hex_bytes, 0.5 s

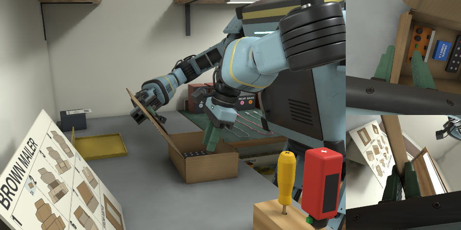R -81 245 1012, 22 -1 -98, 79 -59 18, 7. L 91 293 846, -29 95 10, -20 -16 97, 28. Base. Camera 1230, -1 24 97, 100 3 0

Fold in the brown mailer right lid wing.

82C9567FD80780C4C6F489796406B34436CD70CE4B800800800
